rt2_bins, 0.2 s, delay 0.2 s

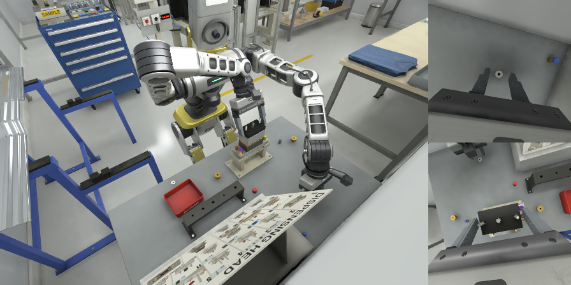R 336 -18 202, 42 0 -91, -1 -100 0, 95. L 618 35 38, 26 0 -97, 0 -100 0, 42. Base. Camera 722 -428 714, -58 36 -73, 57 82 -5

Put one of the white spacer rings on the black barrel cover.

0 126 122 157 128 128 146 36 128 128 128 128 128 128 158 128 128 128
